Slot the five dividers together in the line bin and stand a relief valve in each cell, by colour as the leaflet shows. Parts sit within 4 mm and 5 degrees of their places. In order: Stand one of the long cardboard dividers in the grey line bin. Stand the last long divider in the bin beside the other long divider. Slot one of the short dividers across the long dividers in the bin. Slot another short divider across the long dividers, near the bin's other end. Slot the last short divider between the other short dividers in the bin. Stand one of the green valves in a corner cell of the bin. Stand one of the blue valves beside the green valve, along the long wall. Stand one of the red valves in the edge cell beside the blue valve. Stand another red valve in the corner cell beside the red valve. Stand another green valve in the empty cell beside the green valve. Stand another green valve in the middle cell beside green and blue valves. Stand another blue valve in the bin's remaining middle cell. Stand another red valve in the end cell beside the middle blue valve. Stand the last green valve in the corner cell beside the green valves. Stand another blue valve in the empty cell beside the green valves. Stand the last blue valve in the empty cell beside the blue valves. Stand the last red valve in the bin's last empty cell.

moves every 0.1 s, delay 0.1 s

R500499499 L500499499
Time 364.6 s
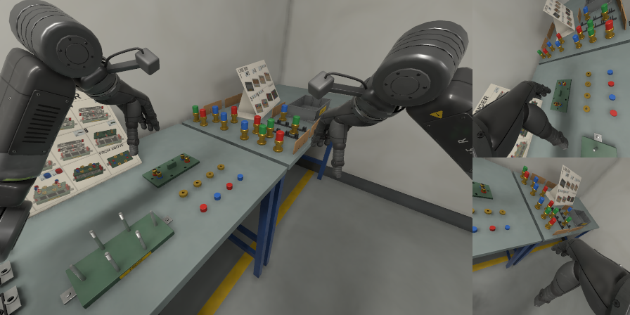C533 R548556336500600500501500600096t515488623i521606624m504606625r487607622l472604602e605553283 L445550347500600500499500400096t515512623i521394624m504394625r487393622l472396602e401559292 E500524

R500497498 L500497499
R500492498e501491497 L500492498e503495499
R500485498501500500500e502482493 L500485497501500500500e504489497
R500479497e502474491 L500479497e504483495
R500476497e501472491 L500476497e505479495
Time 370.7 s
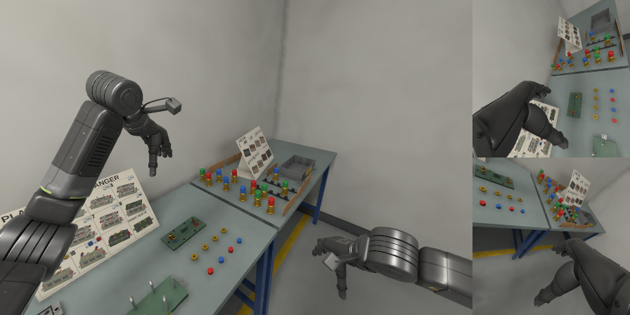C524 R560621332500600500486500599096t515488623i521606624m504606625r487607622l472604602e628572261 L445556369500600500499500400096t515512623i521394624m504394625r487393622l472396602e411567307 E500524

B506494500
B511491500
R501500501 B515488500
B519484500
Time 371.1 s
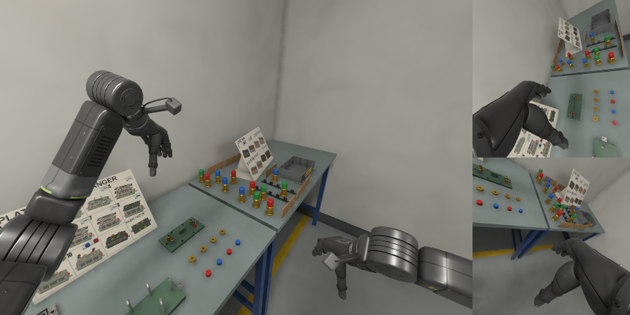C524 R560621333501600500486500599096t515488623i521606624m504606625r487607622l472604602e628573262 L445556369500600500499500400096t515512623i521394624m504394625r487393622l472396602e411567307 E500524

B522480500
B526477500
B530475500
B533472500
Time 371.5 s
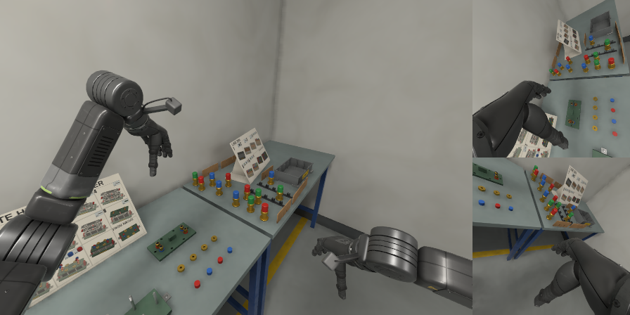C524 R560621333500600500486500599096t515488623i521606624m504606625r487607622l472604602e628573262 L445556369500600500499500400096t515512623i521394624m504394625r487393622l472396602e411567307 E500524

B536469500
B540466501
B542465501
B545462500
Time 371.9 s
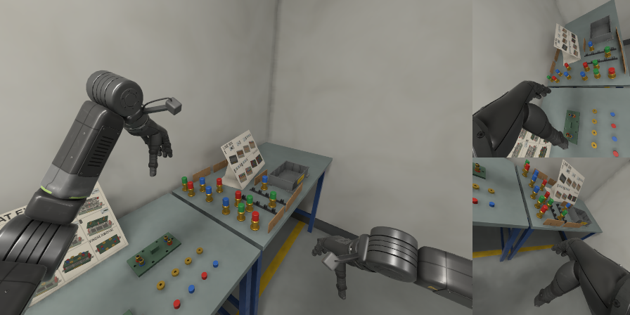C524 R560621333500600500486500599096t515488623i521606624m504606625r487607622l472604602e628573261 L445556369500600500499500400096t515512623i521394624m504394625r487393622l472396602e411567307 E500524

B547460500
B550457500
B551456500
B553454500
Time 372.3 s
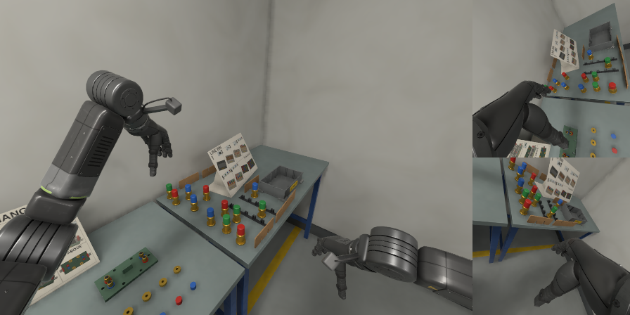C524 R560621333500600500486500599096t515488623i521606624m504606625r487607622l472604602e628573261 L445556369500600500499500400096t515512623i521394624m504394625r487393622l472396602e411567307 E500524

B554454500
B556453500
B557452501
B557451501
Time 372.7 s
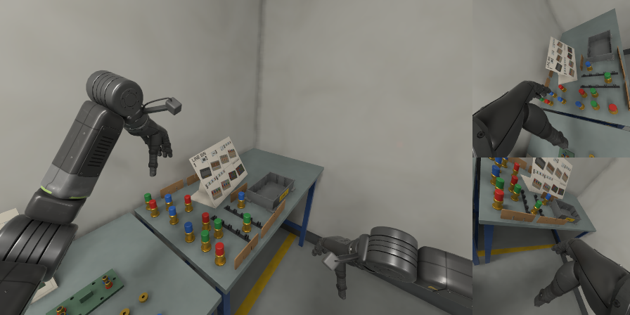C524 R560621333500600500486500599096t515488623i521606624m504606625r487607622l472604602e628572261 L445556369500600500499500400096t515512623i521394624m504394625r487393622l472396602e411567307 E500524

B557451500
B557451500
B558451500
B556452500
